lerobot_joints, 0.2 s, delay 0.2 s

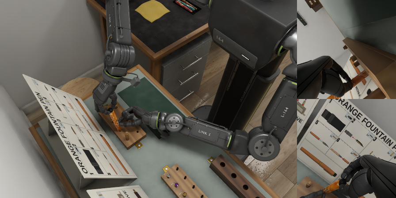R joints 113 31 -124 97 78 -53 76, 580 -116 173, -12 8 -99, 99 -5 -12, 12, tips 11 28 104, 19 52 105, 5 53 105, -8 33 50, -18 33 46. L joints 37 18 -68 90 -17 -11 -27, 556 -102 69, 96 -26 -14, 26 97 0, 0, tips 13 -36 103, 14 -48 105, 5 -37 58, -8 -34 52, -18 -34 47. Torso joints 748. Base. Camera 791 344 917, -37 -45 -81, -78 63 0
{"right_j1.pos": 113.0, "right_j2.pos": 31.3, "right_j3.pos": -123.5, "right_j4.pos": 97.1, "right_j5.pos": 78.1, "right_j6.pos": -52.6, "right_j7.pos": 76.2, "right_grip.pos": 15, "right_thumb_x.pos": 11.2, "right_thumb_y.pos": 28.2, "right_thumb_z.pos": 104.0, "right_index_x.pos": 19.5, "right_index_y.pos": 52.1, "right_index_z.pos": 105.2, "right_middle_x.pos": 5.5, "right_middle_y.pos": 53.1, "right_middle_z.pos": 104.5, "right_ring_x.pos": -7.8, "right_ring_y.pos": 33.3, "right_ring_z.pos": 50.4, "right_little_x.pos": -17.8, "right_little_y.pos": 32.7, "right_little_z.pos": 45.6, "left_j1.pos": 36.8, "left_j2.pos": 18.4, "left_j3.pos": -67.9, "left_j4.pos": 89.5, "left_j5.pos": -17.0, "left_j6.pos": -10.6, "left_j7.pos": -26.7, "left_grip.pos": 0, "left_thumb_x.pos": 13.0, "left_thumb_y.pos": -35.8, "left_thumb_z.pos": 102.7, "left_index_x.pos": 13.7, "left_index_y.pos": -47.9, "left_index_z.pos": 104.9, "left_middle_x.pos": 5.4, "left_middle_y.pos": -36.9, "left_middle_z.pos": 58.5, "left_ring_x.pos": -7.9, "left_ring_y.pos": -34.3, "left_ring_z.pos": 52.2, "left_little_x.pos": -17.8, "left_little_y.pos": -33.6, "left_little_z.pos": 47.3, "t1.pos": 748.1, "forward.pos": 0.0, "left.pos": 0.0, "turn_left.pos": 0.0}

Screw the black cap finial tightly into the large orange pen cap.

{"right_j1.pos": 101.3, "right_j2.pos": 40.2, "right_j3.pos": -109.9, "right_j4.pos": 88.8, "right_j5.pos": 104.4, "right_j6.pos": -42.8, "right_j7.pos": 4.2, "right_grip.pos": 27, "right_thumb_x.pos": 12.2, "right_thumb_y.pos": 22.8, "right_thumb_z.pos": 104.1, "right_index_x.pos": 19.7, "right_index_y.pos": 57.3, "right_index_z.pos": 105.2, "right_middle_x.pos": 5.5, "right_middle_y.pos": 58.2, "right_middle_z.pos": 104.7, "right_ring_x.pos": -7.8, "right_ring_y.pos": 33.3, "right_ring_z.pos": 51.2, "right_little_x.pos": -17.7, "right_little_y.pos": 32.7, "right_little_z.pos": 46.3, "left_j1.pos": 37.2, "left_j2.pos": 18.1, "left_j3.pos": -67.8, "left_j4.pos": 88.5, "left_j5.pos": -16.9, "left_j6.pos": -10.2, "left_j7.pos": -26.6, "left_grip.pos": 0, "left_thumb_x.pos": 13.7, "left_thumb_y.pos": -39.0, "left_thumb_z.pos": 101.7, "left_index_x.pos": 14.5, "left_index_y.pos": -41.2, "left_index_z.pos": 102.9, "left_middle_x.pos": 5.4, "left_middle_y.pos": -36.7, "left_middle_z.pos": 57.9, "left_ring_x.pos": -8.0, "left_ring_y.pos": -34.3, "left_ring_z.pos": 52.2, "left_little_x.pos": -17.6, "left_little_y.pos": -33.6, "left_little_z.pos": 47.4, "t1.pos": 748.1, "forward.pos": 0.0, "left.pos": 0.0, "turn_left.pos": 0.0}
